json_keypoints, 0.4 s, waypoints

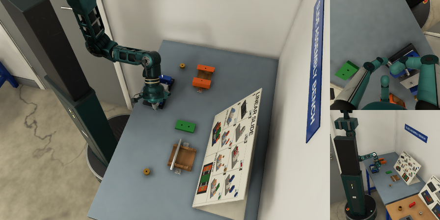R 104 -295 46, 0 0 -100, 71 71 0, 10, tips 0 0 153, 17 10 113, -17 10 113. Base. Camera -325 -876 1128, 34 42 -84, 70 -71 -6
{"arm": {"points": [103.8, -294.5, 165.9, 93.9, -305.1, 45.9, 114.7, -284.2, 45.9], "thumb": [0.0, 0.0, 152.8], "index": [17.1, 9.9, 112.7], "middle": [-16.9, 9.8, 113.1]}, "base": [0.0, 0.0, 0.000]}

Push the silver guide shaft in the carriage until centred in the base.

{"arm": {"points": [111.6, -290.8, 162.5, 101.4, -301.7, 42.5, 122.8, -280.2, 42.5], "thumb": [0.0, 0.2, 152.4], "index": [17.7, 9.8, 112.8], "middle": [-17.1, 9.7, 113.0]}, "base": [0.1, 0.0, 0.000]}
